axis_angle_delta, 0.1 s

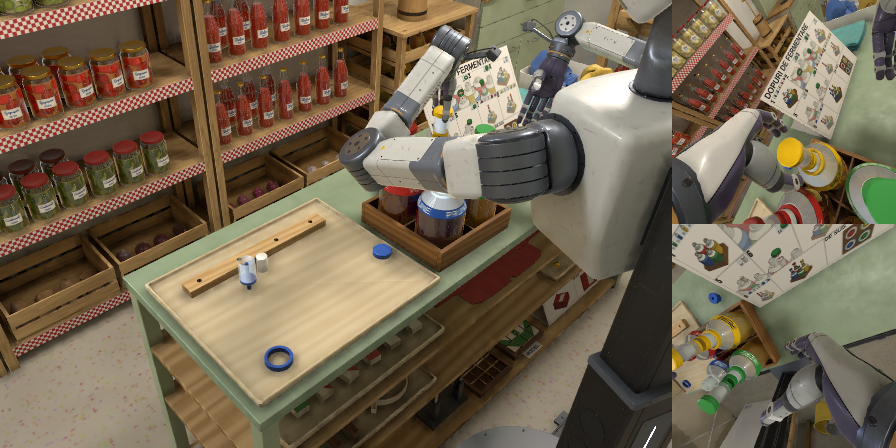R 576 -223 269, -58 75 -33, 37 -13 -92, 96, tips 15 -12 123, 21 106 124, 4 106 125, -13 107 122, -28 104 102. L 611 8 287, -2 -4 -100, -94 34 1, 71, tips 15 -4 124, 23 -89 125, 6 -90 125, -10 -40 63, -22 -40 57. Base. Camera -549 753 963, 74 -30 -61, -37 -93 0

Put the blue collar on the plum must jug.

right position: 0.0 0.0 0.0
left position: 0.0 0.0 0.0; gripper: 7.1; thumb: 0.0 0.0 0.0; index: 0.0 0.0 0.0; middle: 0.0 0.0 0.0; ring: 0.0 0.0 0.3; little: 0.0 0.0 0.2
base: 0.0 0.0 0.0
